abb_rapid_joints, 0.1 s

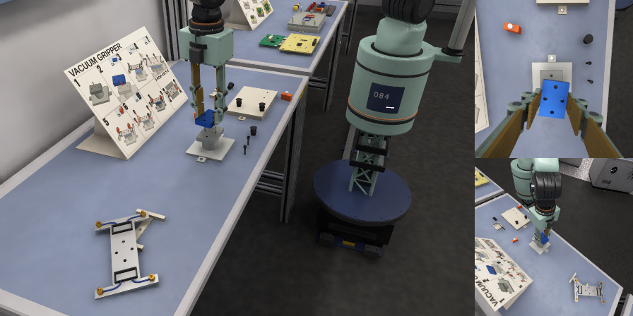R joints 34 44 88 0 47 -27, 754 -484 137, 2 -1 -100, 13 99 0, 51. Torso joints 155. Base. Camera 1628 -59 682, -75 -29 -59, -36 93 0
MoveAbsJ [33.8,44.2,87.9,0.3,46.8,-26.7], vmax, fine, tool0;
g_MoveTo 51.3;
Set_torso [155.0];
Set_base [0.0,0.0,0.0];

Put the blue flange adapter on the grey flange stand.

MoveAbsJ [34.3,44.8,88.6,-0.3,46.5,-33.8], vmax, fine, tool0;
g_MoveTo 41.7;
